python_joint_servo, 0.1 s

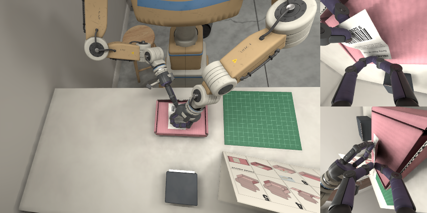R joints 49 20 -121 106 68 -49 -133, 416 -28 906, 83 44 -35, -39 0 -92, 0, tips 0 -6 145, 0 6 146. L joints 86 0 -113 62 -40 4 50, 499 -25 884, 22 -42 -88, 33 88 -33, 0, tips 0 2 144, 0 -7 146. Torso joints 546. Base. Camera 659 20 1573, -33 -16 -93, -8 99 -15
right.servo_j([0.862, 0.341, -2.112, 1.854, 1.179, -0.858, -2.327])
right.gripper.move(0.000)
right.move_thumb(0.000, -0.006, 0.145)
right.move_index(0.000, 0.006, 0.146)
left.servo_j([1.507, -0.008, -1.966, 1.090, -0.692, 0.071, 0.880])
left.gripper.move(0.000)
left.move_thumb(0.000, 0.002, 0.144)
left.move_index(0.000, -0.007, 0.146)
torso.move(0.546)
base.move(0.000, 0.000, 0.000)

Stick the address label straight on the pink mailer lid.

right.servo_j([0.862, 0.342, -2.112, 1.855, 1.180, -0.858, -2.329])
right.move_thumb(0.000, 0.001, 0.142)
right.move_index(0.000, -0.003, 0.141)
left.move_thumb(0.000, -0.026, 0.124)
left.move_index(0.000, 0.035, 0.113)
